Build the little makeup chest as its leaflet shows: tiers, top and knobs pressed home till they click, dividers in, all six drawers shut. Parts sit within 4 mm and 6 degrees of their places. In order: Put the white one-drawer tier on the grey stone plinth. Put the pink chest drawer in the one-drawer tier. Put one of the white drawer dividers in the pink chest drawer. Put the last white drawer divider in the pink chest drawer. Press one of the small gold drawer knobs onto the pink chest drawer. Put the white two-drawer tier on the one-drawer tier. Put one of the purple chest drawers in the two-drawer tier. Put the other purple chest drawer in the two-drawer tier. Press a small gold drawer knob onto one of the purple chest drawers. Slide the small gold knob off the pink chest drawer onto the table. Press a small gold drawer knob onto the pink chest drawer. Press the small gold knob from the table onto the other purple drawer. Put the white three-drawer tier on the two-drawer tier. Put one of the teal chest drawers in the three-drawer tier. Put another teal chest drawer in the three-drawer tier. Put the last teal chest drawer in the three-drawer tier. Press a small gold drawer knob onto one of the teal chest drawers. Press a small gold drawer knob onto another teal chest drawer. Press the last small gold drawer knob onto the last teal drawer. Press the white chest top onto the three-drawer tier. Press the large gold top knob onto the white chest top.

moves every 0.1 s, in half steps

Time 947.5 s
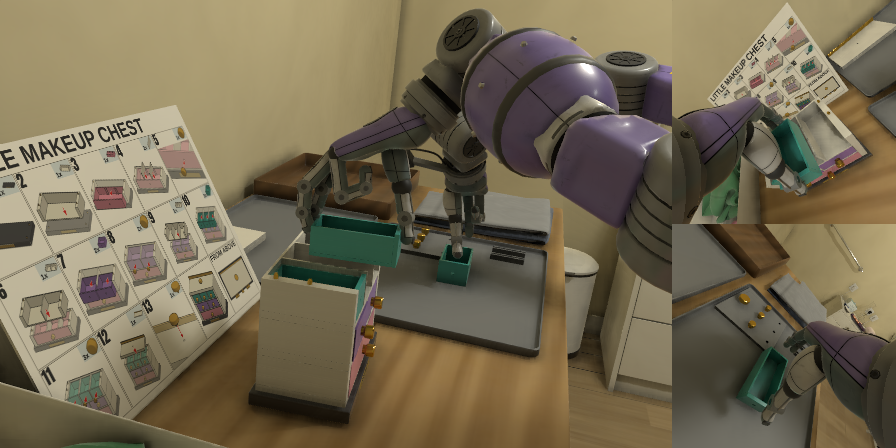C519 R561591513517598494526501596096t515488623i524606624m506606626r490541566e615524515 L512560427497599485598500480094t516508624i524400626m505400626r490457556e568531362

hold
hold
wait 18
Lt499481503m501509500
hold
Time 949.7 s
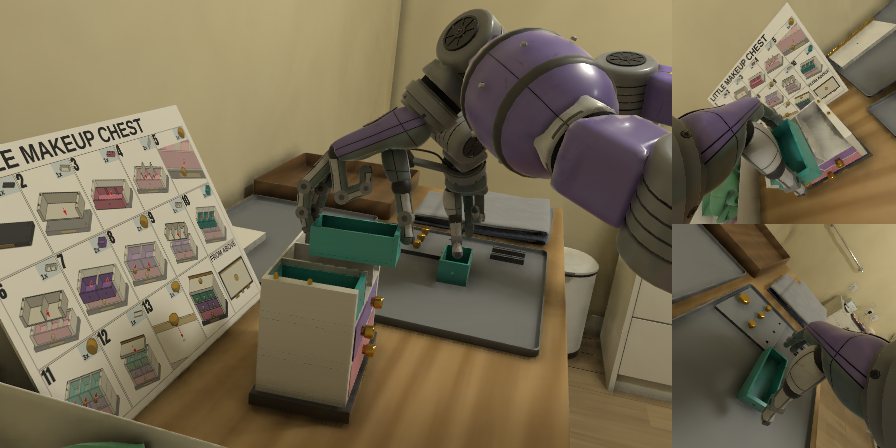C519 R561591513517598494526501596096t515488623i524606624m506606626r490541566e615524515 L512560427497599485598500480093t515508624i524400626m506400626r490457556e568531362

hold
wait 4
Lt501481504m499509501
hold
hold
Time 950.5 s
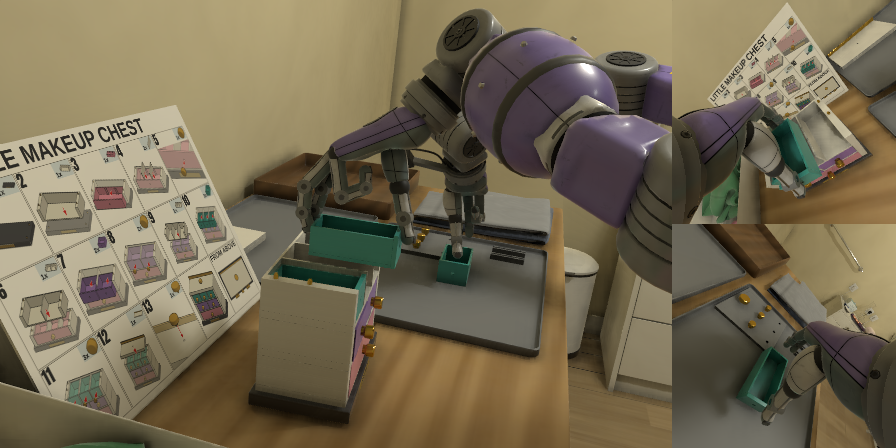C519 R561591513517598494526501596096t515488623i524606624m506606626r490541566e615524515 L512560427497599485598500480095t514510624i524400626m506400626r490457556e568531362

hold
hold
Lt502480504i499511502
hold
hold
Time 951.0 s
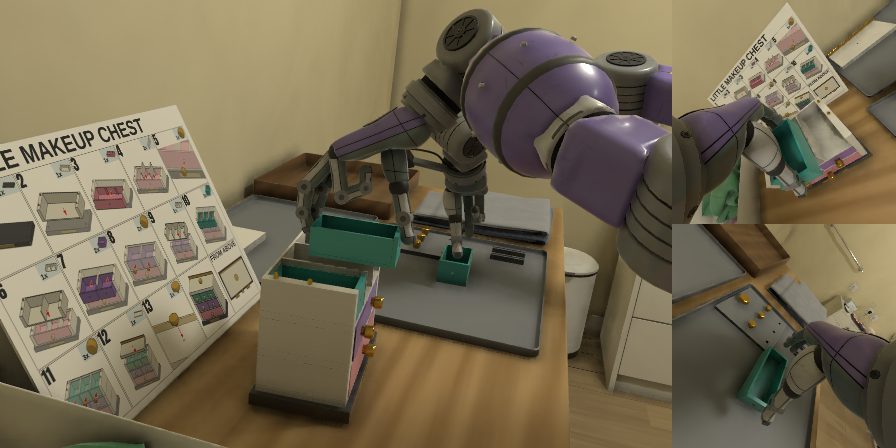C519 R561591513517598494526501596096t515488623i524606624m506606626r490541566e615524515 L512560427497599485598500480094t515509624i524400625m506400626r490457556e568531362

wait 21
Lt499480503
hold
hold
hold
hold
hold
hold
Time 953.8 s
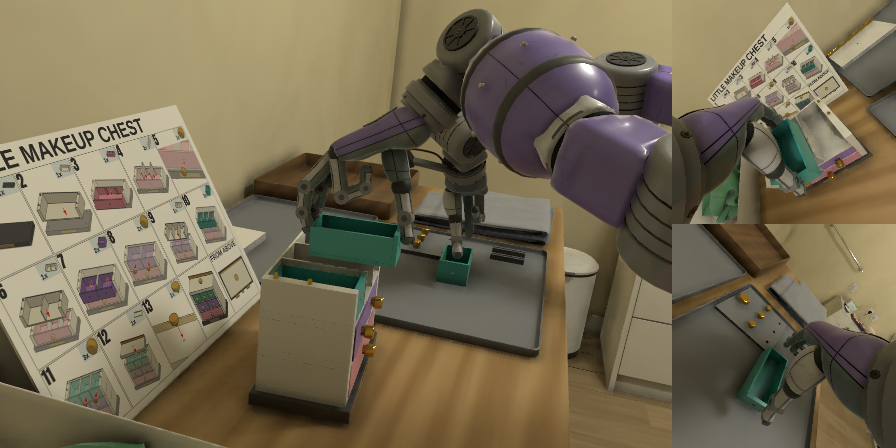C519 R561591513517598494526501596096t515488623i524606624m506606626r490541566e615524515 L512560427497599485598500480094t514508624i524400626m506400626r490457556e568531362

hold
Lt501481503i500512502
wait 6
Lt502481504m499509500
hold
hold
hold
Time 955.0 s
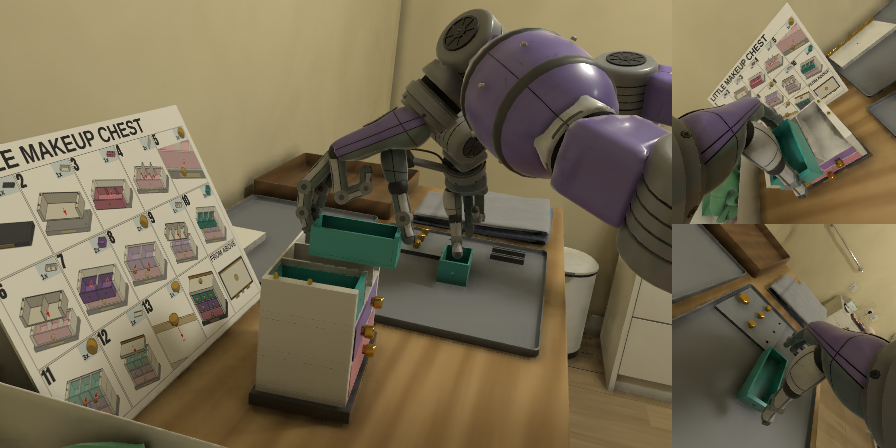C519 R561591513517598494526501596096t515488623i524606624m506606626r490541566e615524515 L512560427497599485598500480095t516510624i524400626m506400626r490457556e568531362

hold
hold
hold
hold
hold
hold
hold
hold
hold
hold
Lt499479504i499511502m500508500
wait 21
Lt501480503
hold
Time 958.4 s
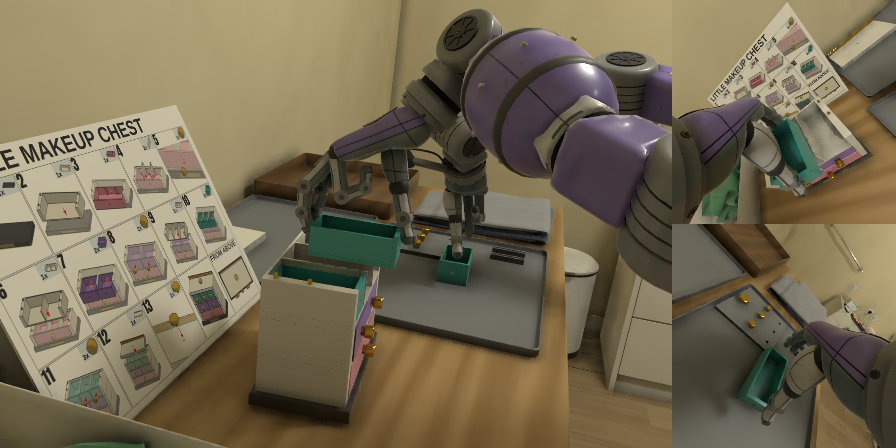C519 R561591513517598494526501596096t515488623i524606624m506606626r490541566e615524515 L512560427497599485598500480094t515509624i524400625m506400626r490457556e568531362

hold
L500502500
L500506502
L500508502
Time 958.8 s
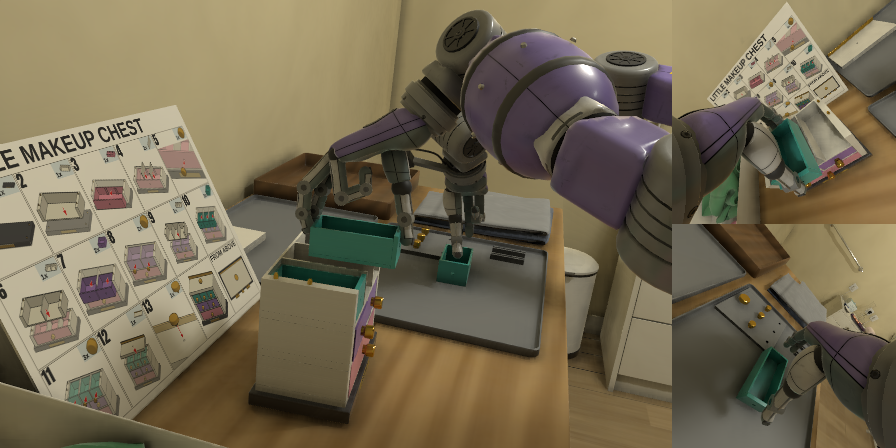C519 R561591513517598494526501596096t515488623i524606624m506606626r490541566e615524515 L512560427497599485598500480093t515508624i524400625m506400626r490457556e568531362

L500508500
L500508500
L500506500
L500506500
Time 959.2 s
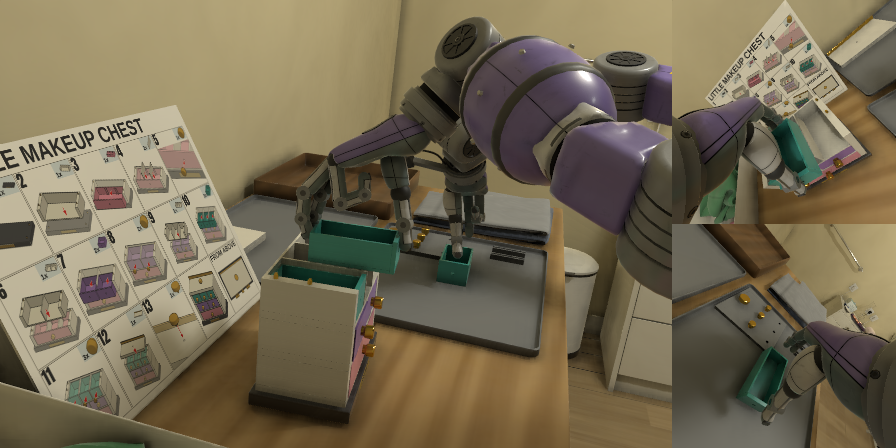C519 R561591513517598494526501596096t515488623i524606624m506606626r490541566e615524515 L512562427497599485598500480093t515508624i523400625m506400626r490457556e568532362

L500508500
L500508500
L500508500
L500508502
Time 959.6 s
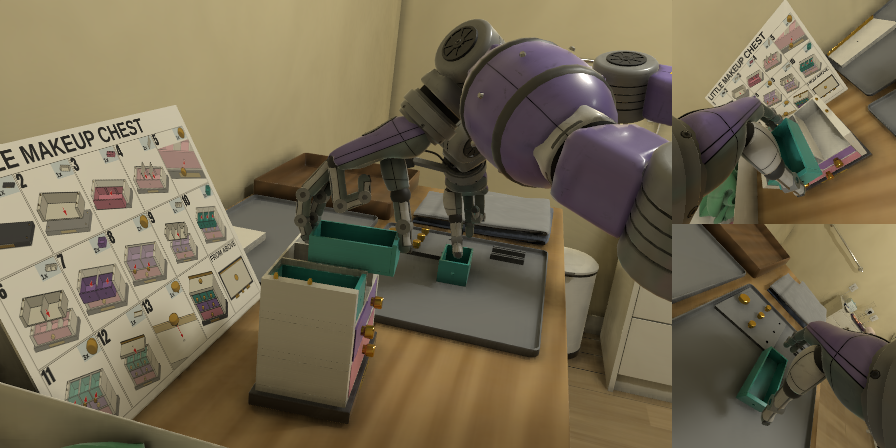C519 R561591513517598494526501596096t515488623i524606624m506606626r490541566e615524515 L512562427497599485598500480093t514508624i523400625m506400626r490457556e568532362

L500508502
hold
hold
Lt504481503i501512502m499509500
hold
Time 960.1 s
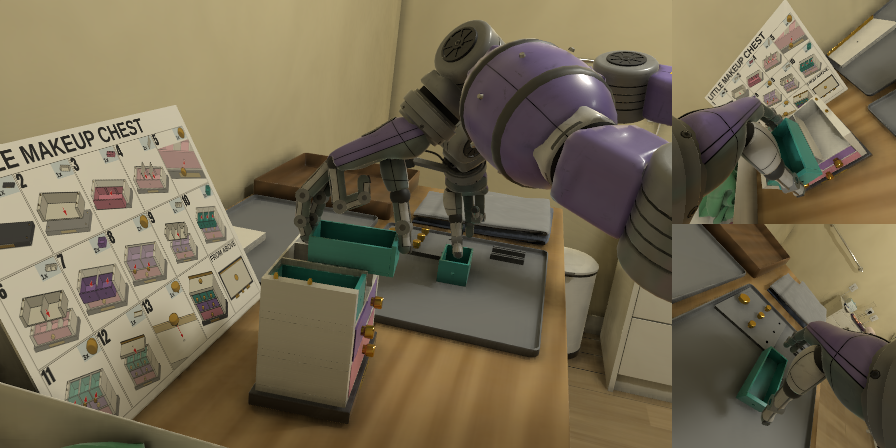C519 R561591513517598494526501596096t515488623i524606624m506606626r490541566e615524515 L512562427496599485598500480093t514508624i523400625m506400626r490457556e568532362

hold
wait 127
L500504500
L500502500
L500498500
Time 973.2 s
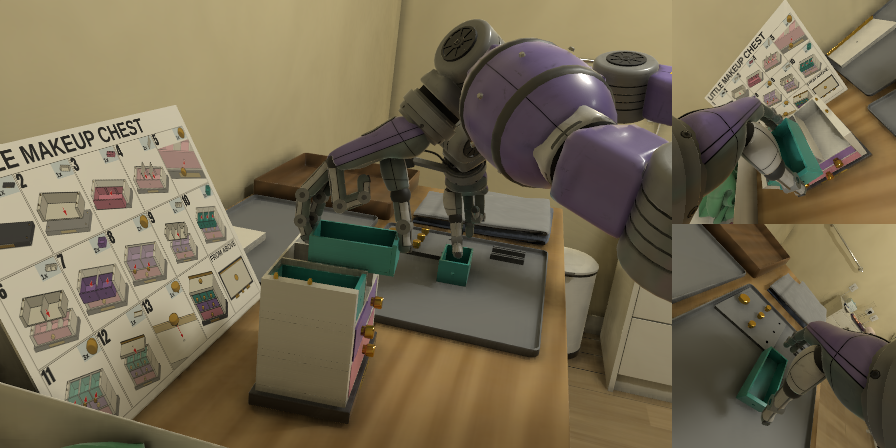C519 R561591513517598494527501596096t515488623i524606624m506606626r490541566e615524515 L512562427497599485598500480093t515508624i524400625m505400626r490457556e568532362

L500496500
L500496500
L500496500t500481504i499511502m500509501
L500496500
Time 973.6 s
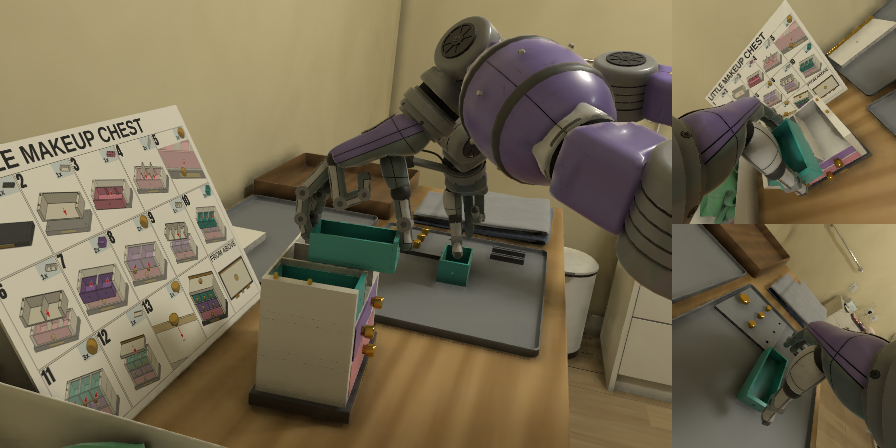C519 R561591513517598494526501596096t515488623i524606624m506606626r490541566e615524515 L512562427497599485598500480094t517509624i524400625m505401626r490457556e568532362

hold
Lt499481504i500511502
hold
hold
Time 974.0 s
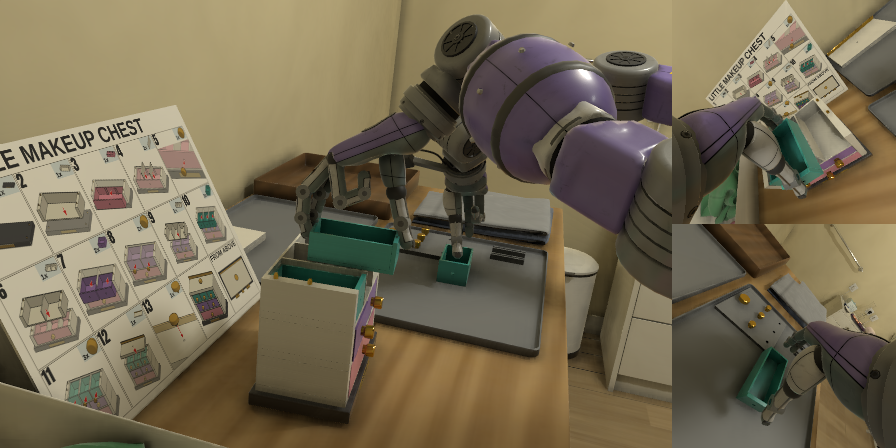C519 R561591513517598494526501596096t515488623i524606624m506606626r490541566e615524515 L512561427497599485598500480095t516510624i524400625m506400626r490457556e568532362

hold
hold
hold
hold
hold
hold
hold
Lt499481504
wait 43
Lt501480504m500509500
hold
hold
hold
hold
hold
hold
hold
hold
hold
hold
hold
hold
hold
hold
hold
hold
hold
hold
hold
hold
hold
hold
Lt499480503
hold
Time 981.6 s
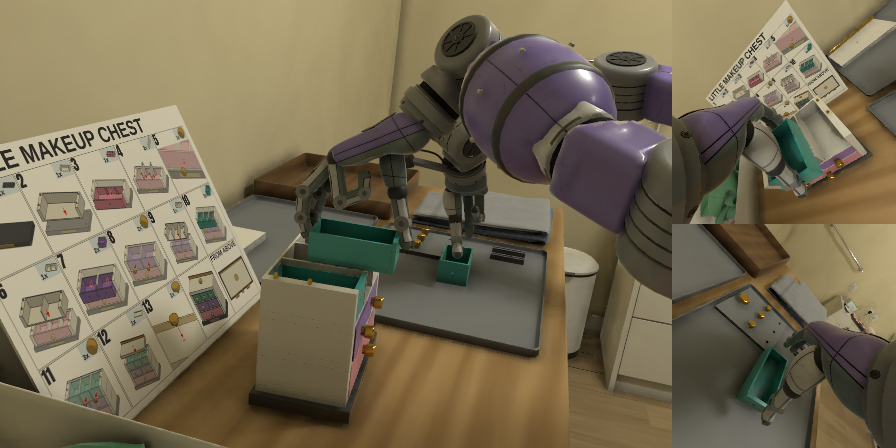C519 R561591513517598494526501596096t515488623i524606624m506606626r490541566e615524515 L512561427497599485598500480094t515509624i524400625m506400626r490457556e568532362

hold
hold
hold
hold
hold
hold
Lt501481503i500512502
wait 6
Lt502481503
hold
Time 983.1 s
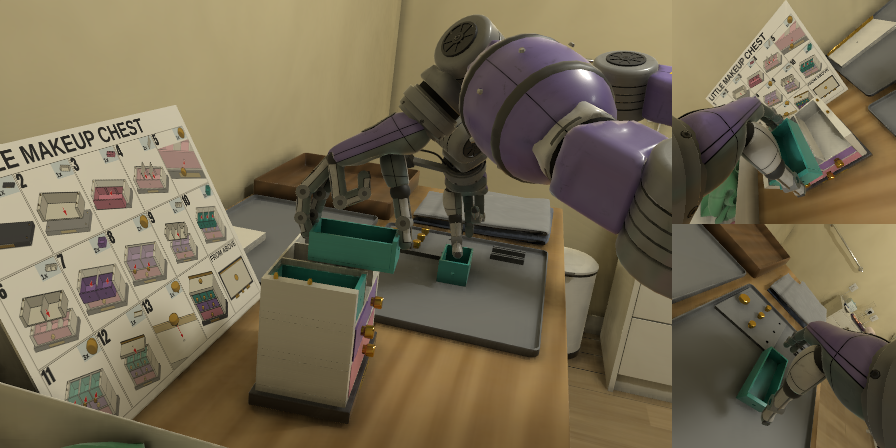C519 R561591513517598494526501596096t515488623i524606624m506606626r490541566e615524515 L512561427497599485598500480093t515509624i524400625m506400626r490457556e568532362

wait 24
Lt500481503
hold
hold
hold
hold
hold
hold
hold
hold
hold
hold
hold
hold
hold
hold
hold
hold
hold
hold
hold
hold
Lt499481503
hold
hold
hold
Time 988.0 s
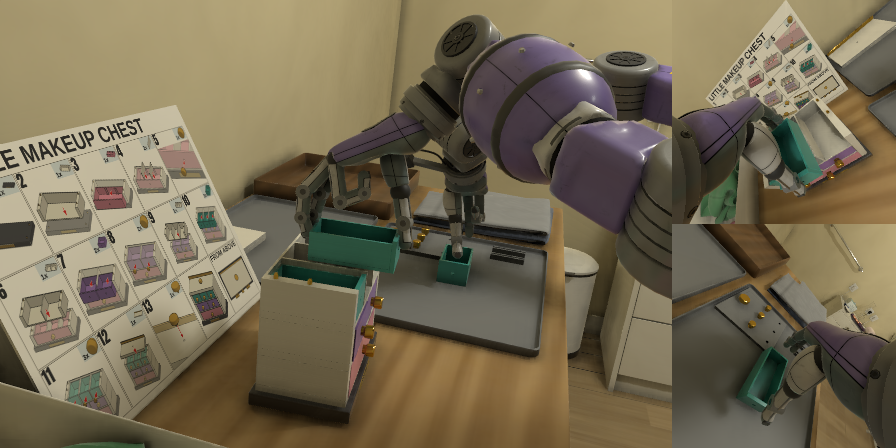C519 R561591513517598494526501596096t515488623i524606624m506606626r490541566e615524515 L512561427497599485598500480093t515508624i524400625m506400626r490457556e568532362

L500500500496502499500
L500498500494502501500
L500496502492502500500
L498496501492502500500
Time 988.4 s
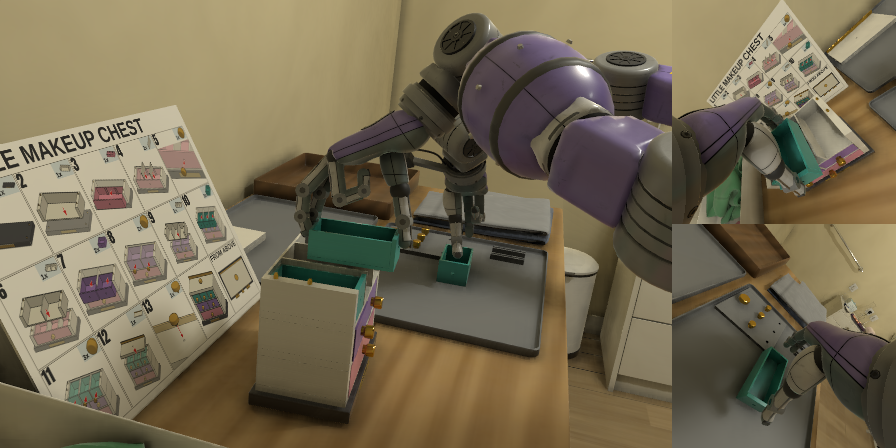C519 R561591513517598494526501596096t515488623i524606624m506606626r490541566e615524515 L512561427497598480598499478093t514508624i524400625m506400626r490457556e568531364

hold
L500500498
hold
Lt501481503i499512502
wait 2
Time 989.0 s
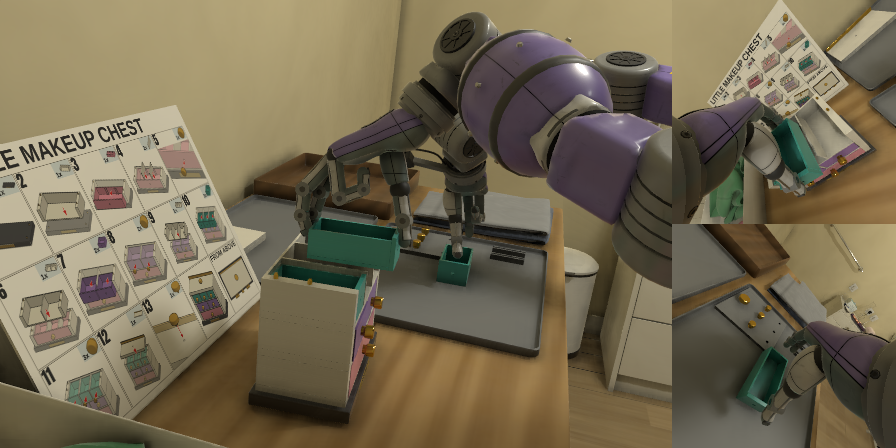C519 R561591513517598494526501596096t515488623i524606624m506606626r490541566e615524515 L512561427497598479598499478093t515508624i524400625m506400626r490457556e567530364

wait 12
Lt502481503
hold
hold
hold
hold
hold
hold
Lt500481503
hold
hold
hold
hold
Lt499481503
hold
hold
hold
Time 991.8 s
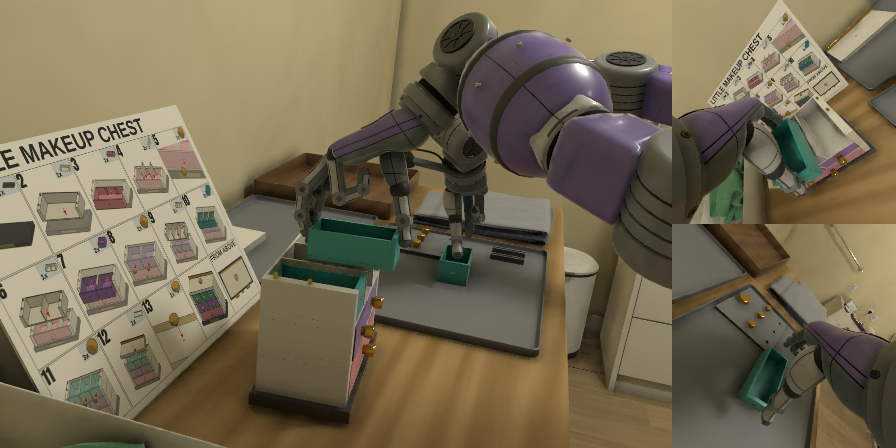C519 R561591513517598494526501596096t515488623i524606624m506606626r490541566e615524515 L512561427497598479598499478093t515508624i524400625m506400626r490457556e567531364

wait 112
L500502500
hold
L500504502
Le498494500
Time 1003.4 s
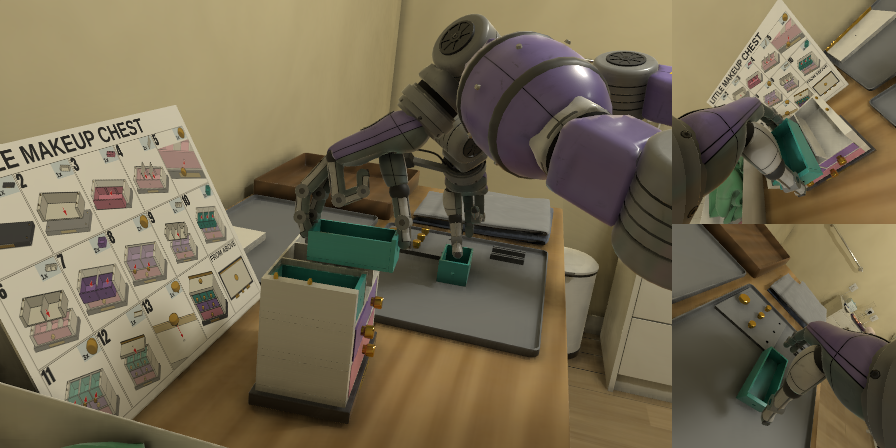C519 R561591513517598494526501596096t515488623i524606624m506606626r490541566e615524515 L512562427497598479598499478093t515508624i524400625m506400626r490457556e567531364

Re497498497 L500504500
hold
hold
hold
R500500500
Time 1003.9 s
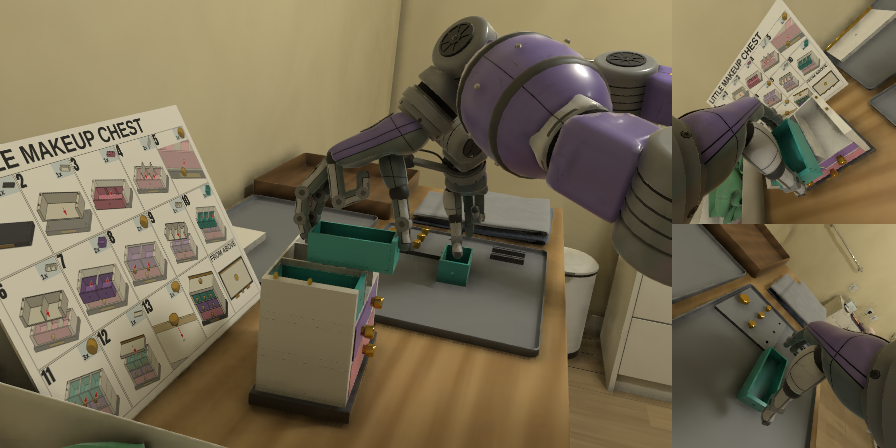C519 R561591513517598494526501596096t515488623i524606624m506606626r490541566e614524515 L512562427497598479598499478093t515508624i524400625m506400626r490457556e567530364

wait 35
Lt501481503i500512502m498509500
hold
hold
hold
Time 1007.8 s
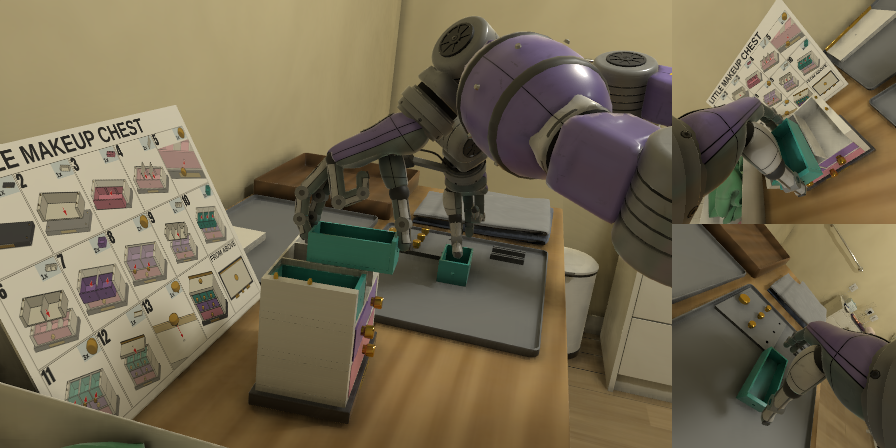C519 R561591513517598494526501596096t515488623i524606624m506606626r490541566e614524515 L512562427497598479598499478093t515509624i524400625m505400626r490457556e567530364

hold
hold
hold
hold
hold
hold
hold
Lt499481503m500509500
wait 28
Lt501482504m500509501
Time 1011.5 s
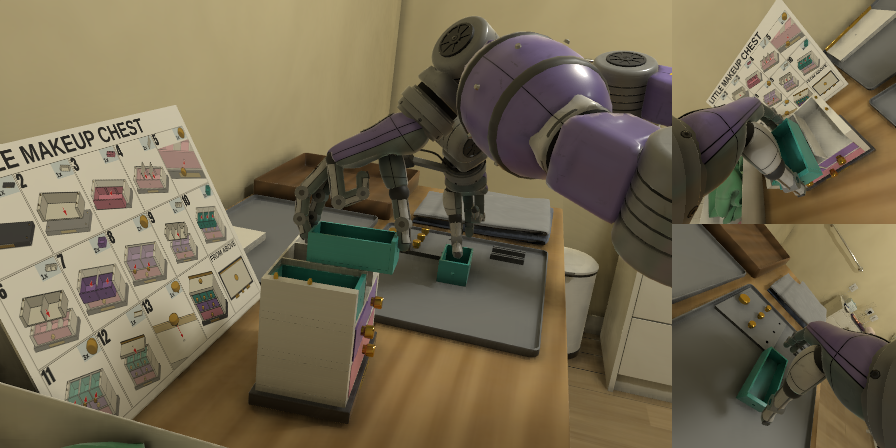C519 R561591513517598494526501596096t515488623i524606624m506606626r490541566e614524515 L512562427497598479598499478093t515509624i524400625m505400626r490457556e567530364

hold
hold
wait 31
Lt502480504i499512502
hold
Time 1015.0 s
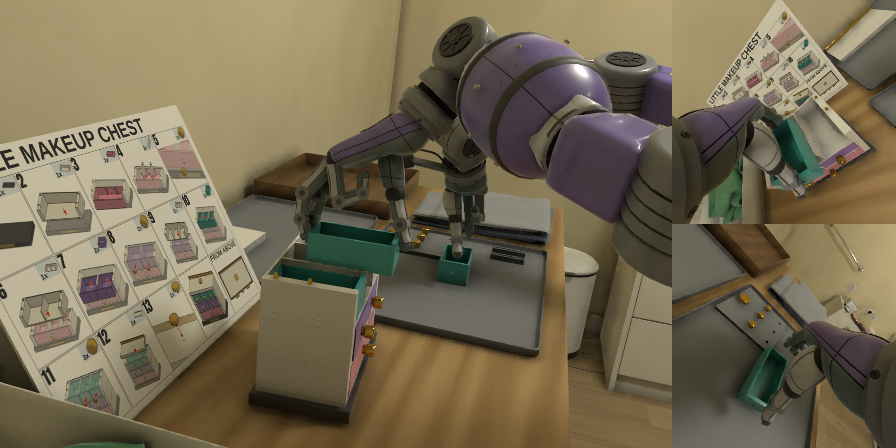C519 R561591513517598494526501596096t515488623i524606624m506606626r490541566e614524515 L512562427497598479598499478095t515510624i524400625m506400626r490457556e567530364

hold
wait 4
Lt499480503
hold
hold
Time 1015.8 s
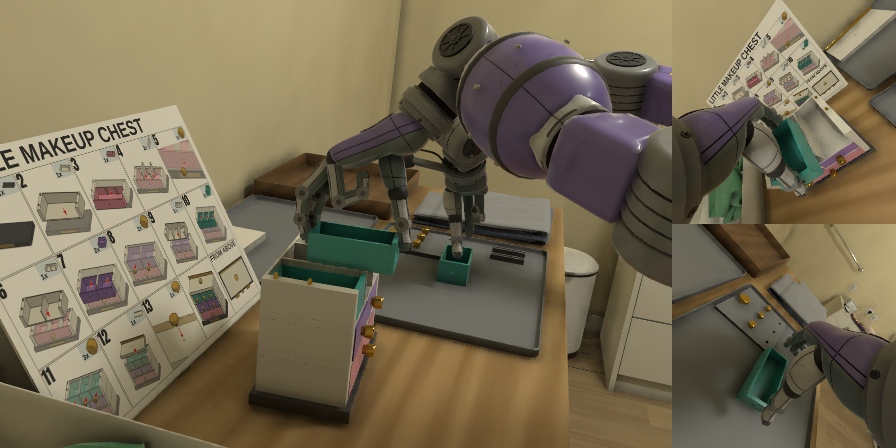C519 R561591513517598494526501596096t515488623i524606624m506606626r490541566e614524515 L512562427497598479598499478094t516509624i524400625m506400626r490457556e567530364

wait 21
Lt499481503
hold
hold
L502500500
L501502502
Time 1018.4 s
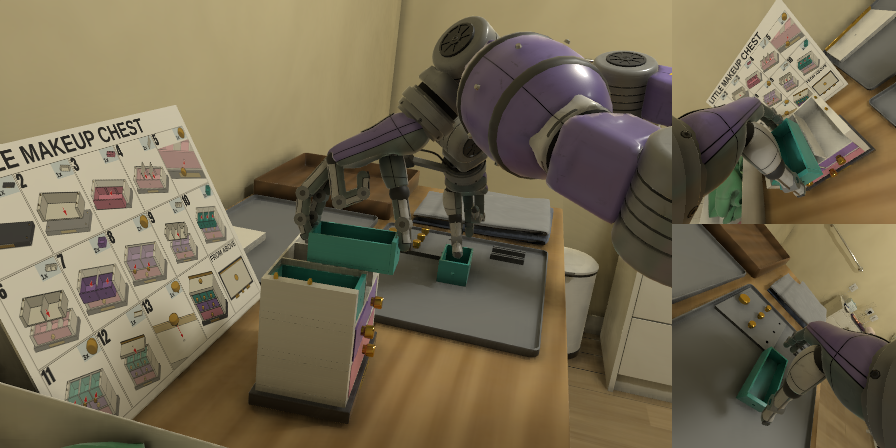C519 R561591513517598494526501596096t515488623i524606624m506606626r490541566e614524515 L512562427497598479598499478093t514509624i524400625m506400626r490457556e567530364

hold
L501502502
L502502500
L500504500
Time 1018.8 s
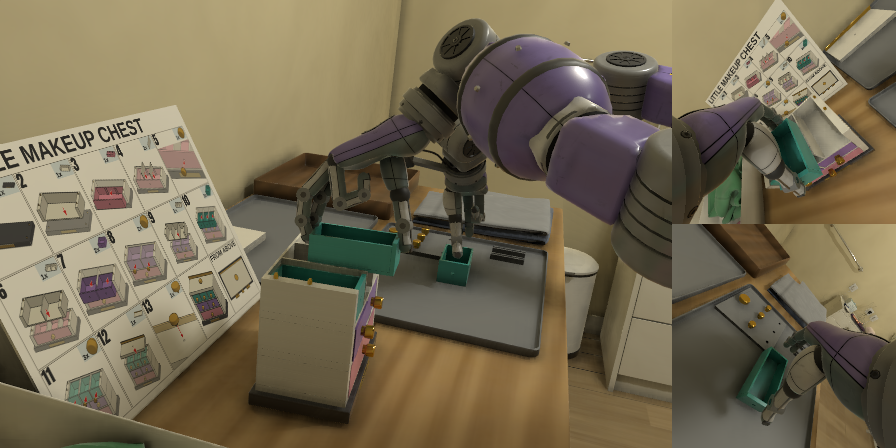C519 R561591513517598494526501596096t515488623i524606624m506606626r490541566e614524515 L512562427497598479598499478093t514509624i523400625m506400626r490457556e567530364

L500504500
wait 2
L500500500
hold
Lt501481504m500509500
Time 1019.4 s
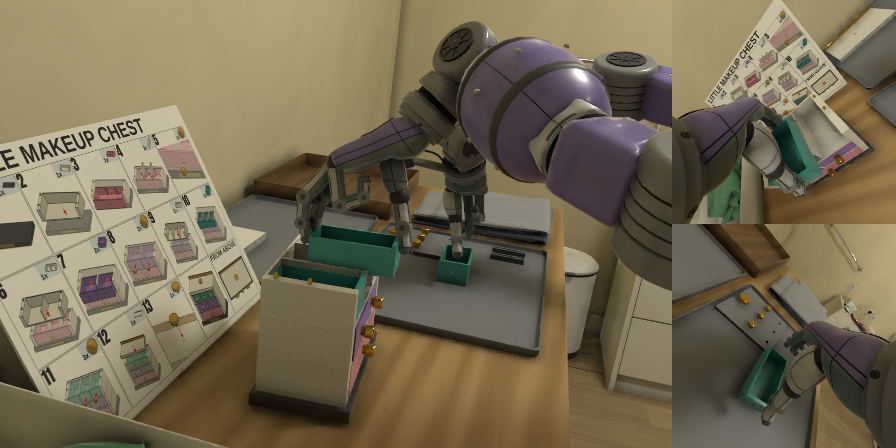C519 R561591513517598494526501596096t515488623i524606624m506606626r490541566e614524515 L512563427497598479598499478093t514509624i523400625m506400626r490457556e567531364

hold
hold
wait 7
L500502500
L500504500
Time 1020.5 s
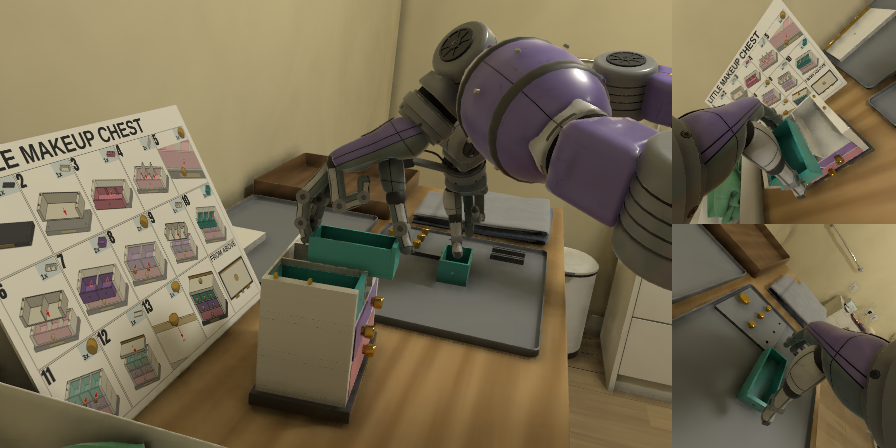C519 R561591513517598494526501596096t515488623i524606624m506606626r490541566e614524515 L512563427497598479598499478095t515510624i524400626m506400626r490457556e567531364

L500504500
L500504500
hold
hold
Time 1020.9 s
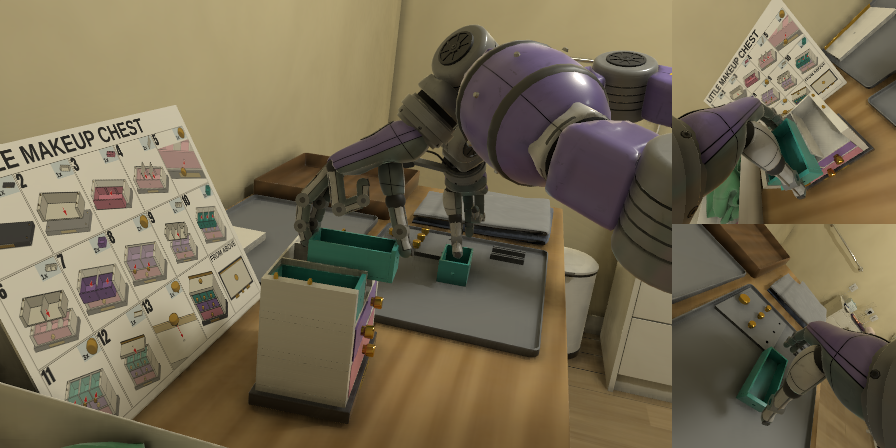C519 R561591513517598494526501596096t515488623i524606624m506606626r490541566e614524515 L512564427497598479598499478095t515510624i524400625m506400626r490457556e567531364

hold
hold
hold
hold
hold
hold
hold
Lt502479504m500508500
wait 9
Lt499480503
hold
hold
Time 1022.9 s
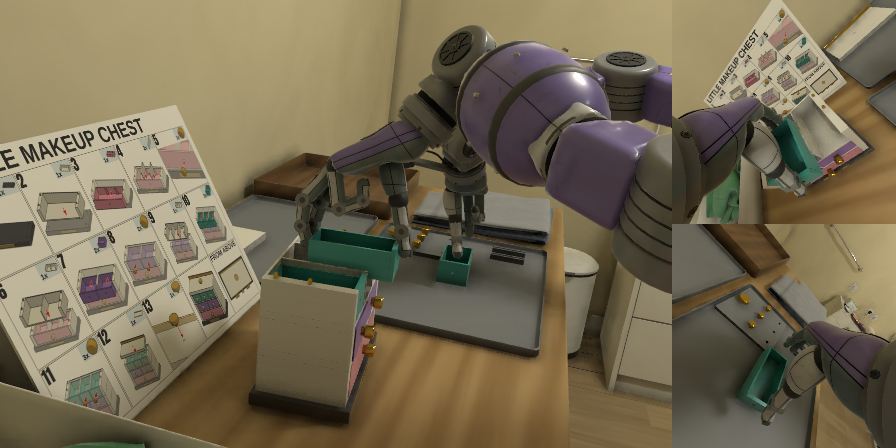C519 R561591513517598494526501596096t515488623i524606624m506606626r490541566e614524515 L512564427497598479598499478094t515509624i524400625m506400626r490457556e567531364

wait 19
Lt501480503i500513502
hold
hold
hold
hold
hold
hold
hold
hold
hold
hold
hold
hold
Lt502481503m499509500
hold
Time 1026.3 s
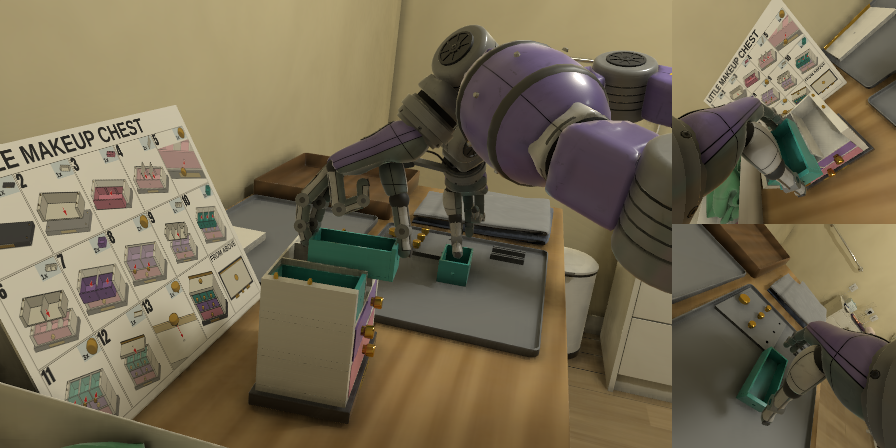C519 R561591513517598494526501596096t515488623i524606624m506606626r490541566e614524515 L512564427497598479598499478093t515509624i524401626m506401626r490457556e567531364

hold
hold
hold
hold
hold
Lt500480503i499512502m500508500
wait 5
Lt499481503
hold
hold
hold
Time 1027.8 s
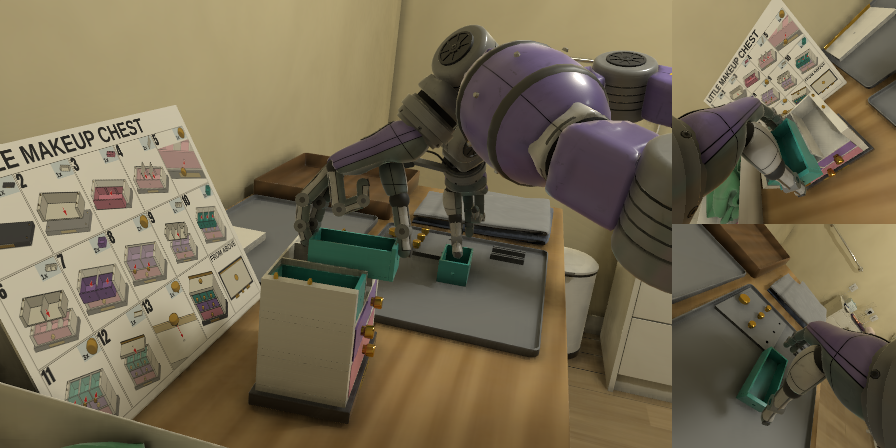C519 R561591513517598494526501596096t515488623i524606624m506606626r490541566e614524515 L512564427497598479598499478093t515509624i524401626m506400626r490457556e567531364

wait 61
L500504500
L500510500
L500512500
L500510500
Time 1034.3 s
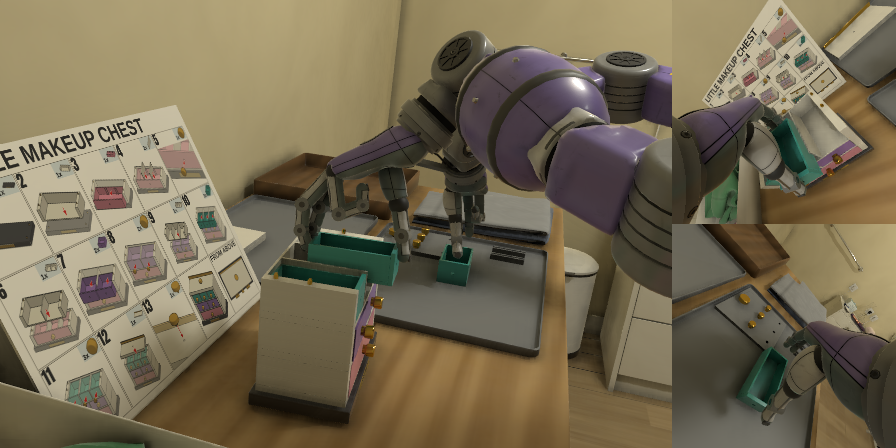C519 R561591513517598494526501596096t515488623i524606624m506606626r490541566e614524515 L512566427497598479598499478093t515509624i524401626m506400626r490457556e567532364

L500510500
L500512500
L500512500
L498510500
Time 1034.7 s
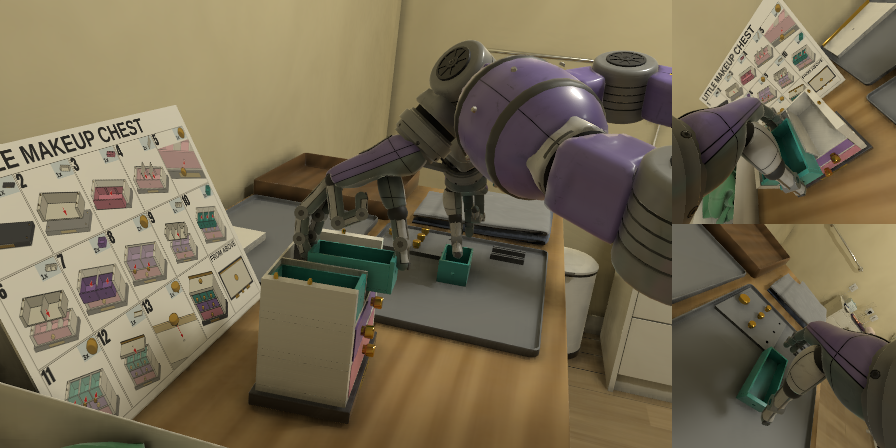C519 R561591513517598494526501596096t515488623i524606624m506606626r490541566e614524515 L512568427497598479598499478093t515509624i524401626m506400626r490457556e567534363

L498510500
L500510498
L500510498
L500508500
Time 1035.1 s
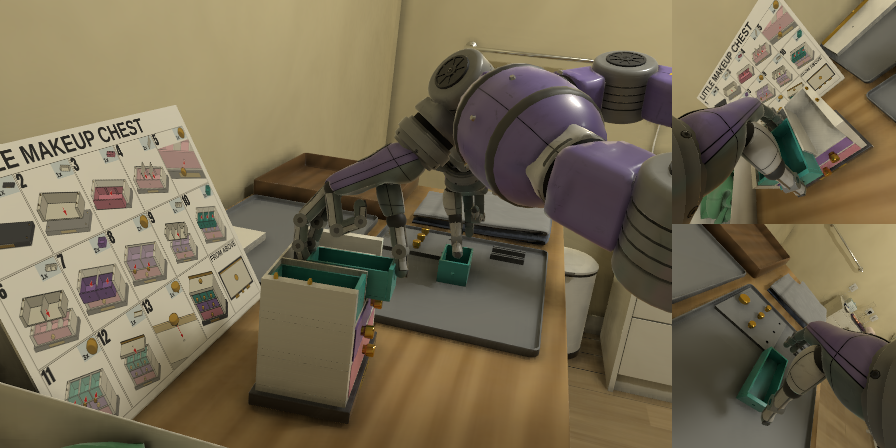C519 R561591513517598494526501596096t515488623i524606624m506606626r490541566e614524515 L512570427497598479598499478093t515509624i524401626m506400626r490457556e568535363

L500508500
L500506500
L500504500
L500502500
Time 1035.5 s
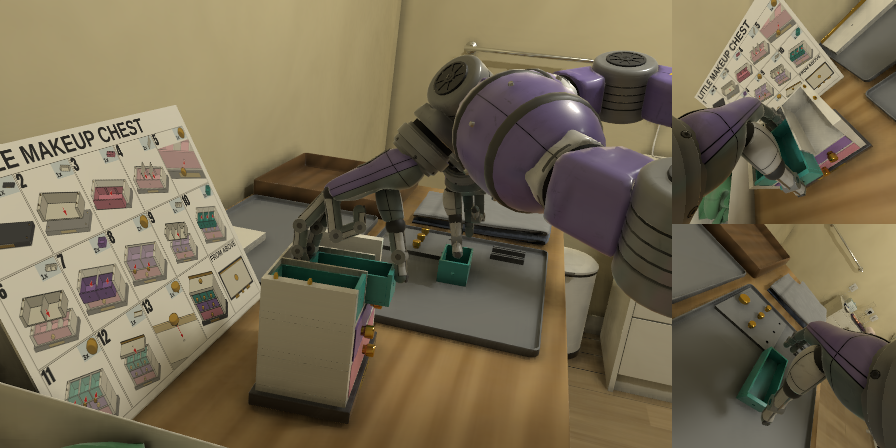C519 R561591513517598494526501596096t515488623i524606624m506606626r490541566e614524515 L512571427497598479598499478093t515509624i524401626m506400626r490457556e568535363

L500502500
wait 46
Lt499481503i500512502
hold
hold
hold
hold
hold
hold
hold
hold
Lt501481504m500509501
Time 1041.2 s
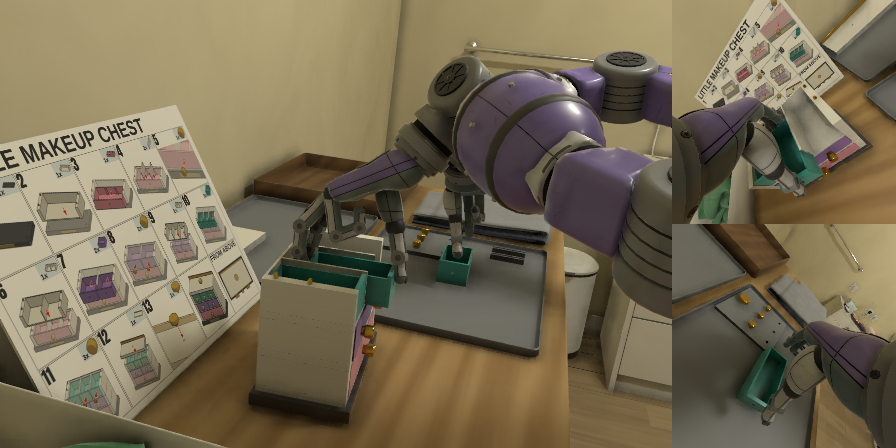C519 R561591513517598494526501596096t515488623i524606624m506606626r490541566e614524515 L512572427496598479598499478093t514509624i524401625m506400626r490457556e568536363

hold
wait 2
Lt502481504
hold
hold
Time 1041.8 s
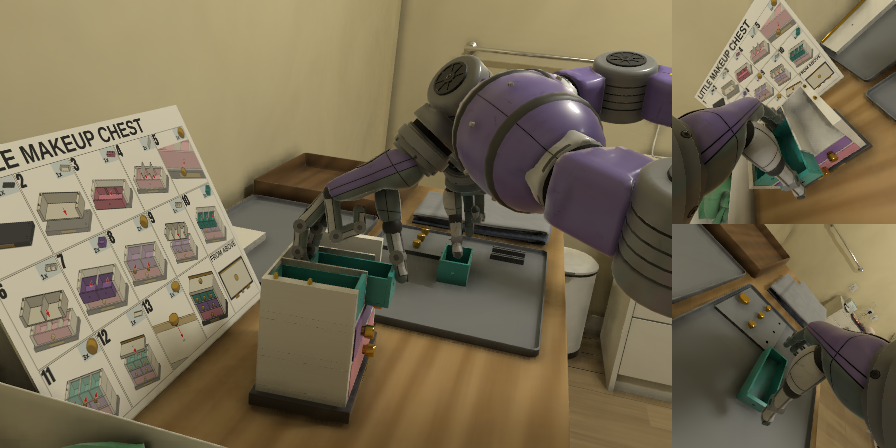C519 R561591513517598494526501596096t515488623i524606624m506606626r490541566e614524515 L512571427497598479598499478095t514510624i524401626m506400626r490457556e568535363

hold
hold
Lt503480504
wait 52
Lt504480504i499512502m499508500
hold
hold
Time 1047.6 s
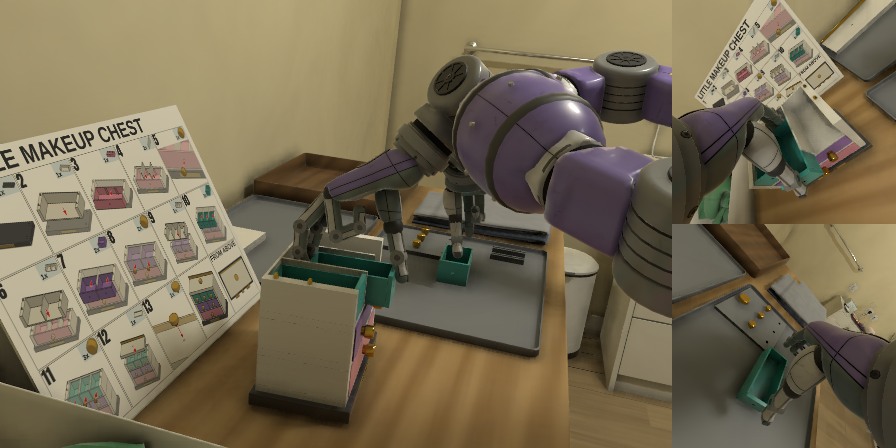C519 R561591513517598494526501596096t515488623i524606624m506606626r490541566e614524515 L512571427497598479598499478094t516510624i523401626m505401626r490457556e568535363

hold
Lt501480504
hold
hold
hold
hold
Lt500480504i500512502
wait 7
Lt499480504m500508500
hold
hold
hold
hold
Lt500490502i500506501m500504500
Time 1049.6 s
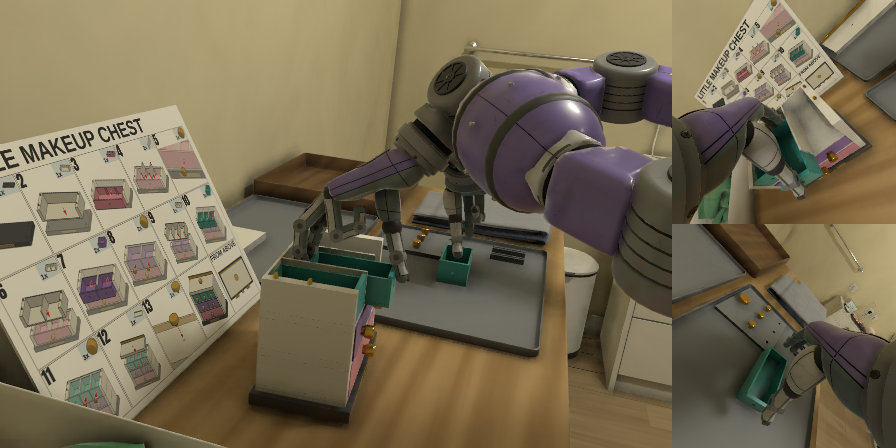C519 R561591513517598494526501596096t515488623i524606624m506606626r490541566e615524515 L512571427497598479598499478095t514510623i523401626m505400626r490457556e568535363

Lt501500500i500501500m500501500
Lt500501500i500499500m500499500
Lt500502499i500498500m500498500
Lt500501499m500497500
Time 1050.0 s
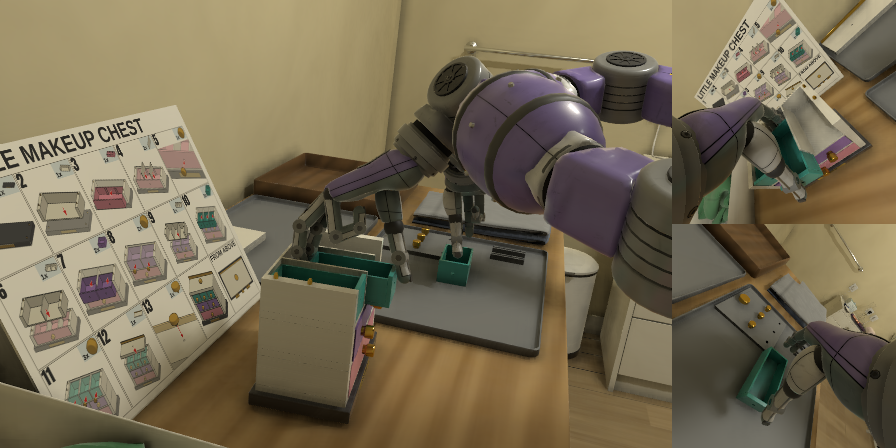C519 R561591513517598494526501596096t515488623i524606624m506606626r490541566e614524515 L512572427497598479598499478096t514513622i524398625m505399626r490457556e568536363

Lt500501500i500498500m500497500
Li500498500
hold
Lm500499500
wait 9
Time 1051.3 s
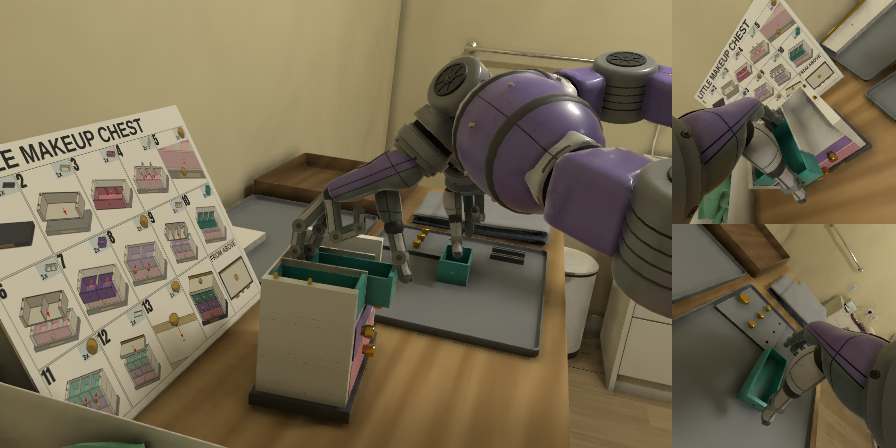C519 R561591513517598494526501596096t515488623i524606624m506606626r490541566e614524515 L512572427497598479598499478096t514514622i524396625m505396626r490457556e568536363

L502498500501500504500
L504494501502502511500
L506490501504504517500
L506490501506504520500i500498499r500501502
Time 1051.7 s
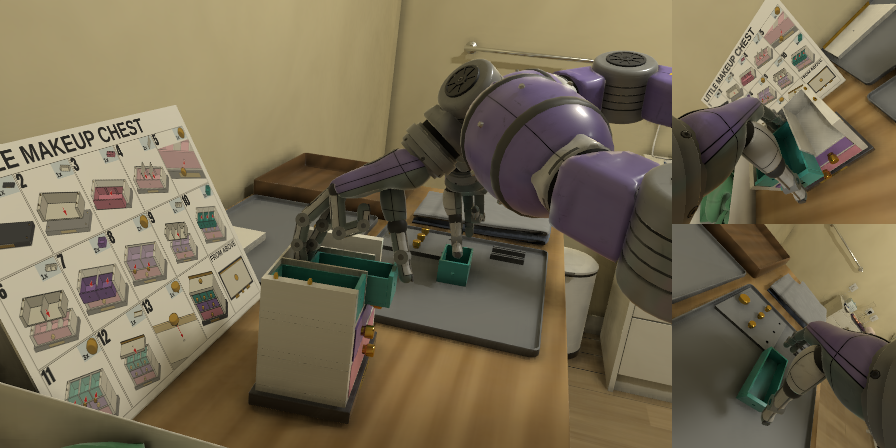C519 R561591513517598494526501596096t515488623i524606624m506606626r490541566e614524515 L512570427489597481597506477096t514514622i524397625m505396626r490457556e568536361

L505490503506504520500t500499500m500499499r500501505
L503490503504504519500r500501505
L501492502502504517500t501499501i500496499m501498500r500501506e504498482
L498494501503504513500m501499500r500501505
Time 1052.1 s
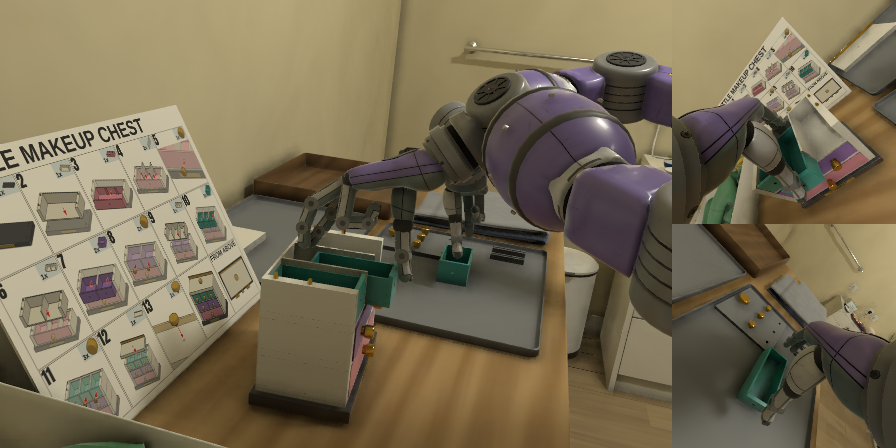C519 R561591513517598494527501596096t515488623i524606624m506606626r490541566e615524515 L513568428475596484595520475096t514513623i523398626m506394625r490459561e569537357

L491494502502502509500r500501504
L489500502
L485500503
L485498505
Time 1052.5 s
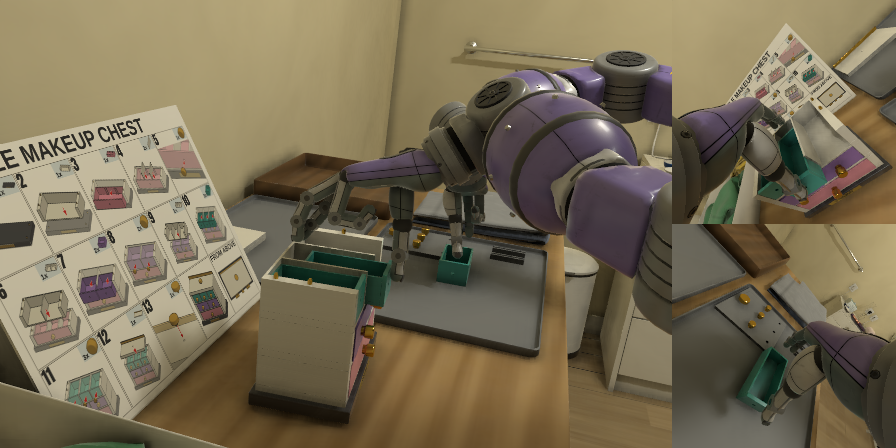C519 R561591513517598494526501596096t515488623i524606624m506606626r490541566e614524515 L510568428471595485593524474096t515513623i523395625m506394625r490460565e569537357

L485498505
L485500503
L487500501
L487500501
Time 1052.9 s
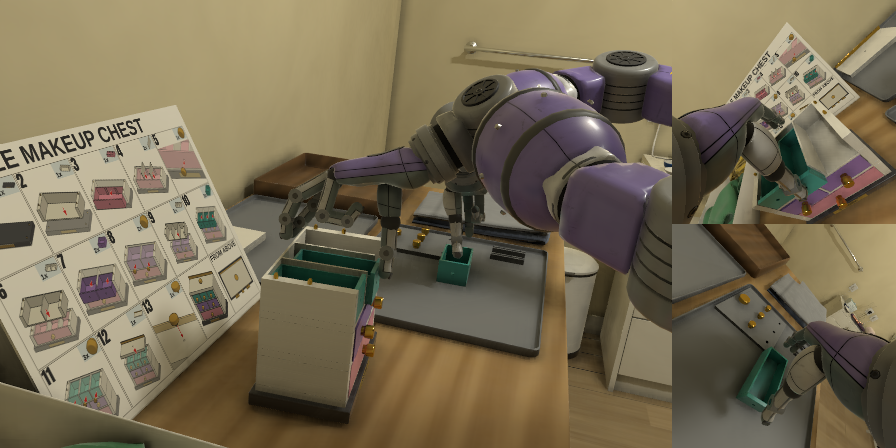C519 R561591513517598494526501596096t515488623i524606624m506606626r490541566e614524515 L507568429472595485594524474096t515513623i523395625m506394625r490460565e568537358

L489500504
L491500502
L495500503
L496502501
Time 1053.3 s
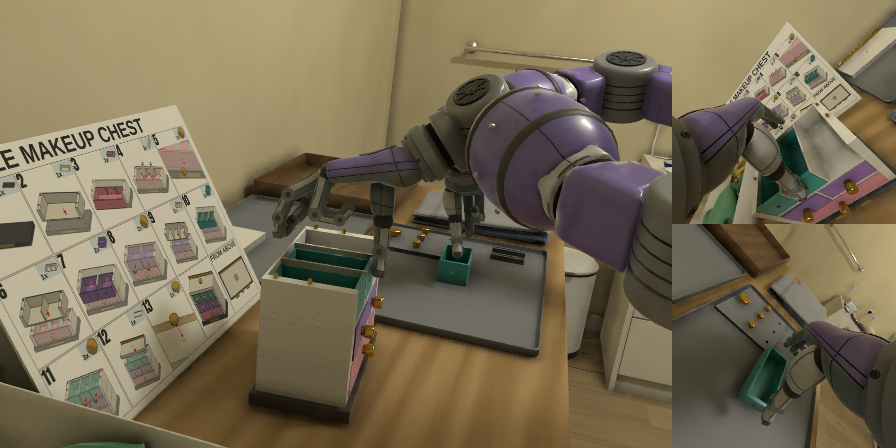C519 R561591513517598494526501596096t515488623i524606624m506606626r490541566e614524515 L505568430471595485593524474096t515513623i523395625m506394625r490460565e568537359

hold
hold
Lt500498501
hold
hold
